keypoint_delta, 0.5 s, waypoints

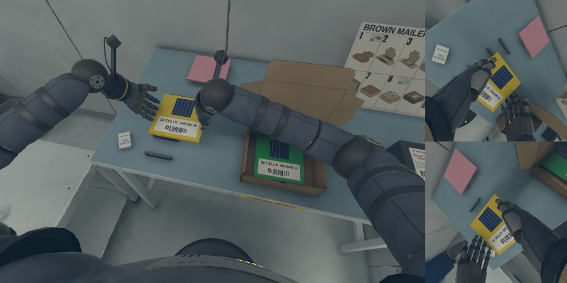R -89 483 429, -82 42 40, 54 80 27, 31, tips 56 104 75, 27 144 97, 5 155 99, -18 147 95, -40 122 86. L -130 478 436, 91 41 4, 38 -80 -47, 30, tips 55 -104 74, 27 -143 96, 4 -155 99, -18 -147 95, -40 -123 86. Base. Head 7 58. Camera 1476, 0 85 52, 100 0 0

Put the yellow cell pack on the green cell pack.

R573501431503501500484479493t499499500i500500500m500488513r501487513l500500500 L583503427497503503511480489t500500500m500513513r502512513l500501501 B500500500
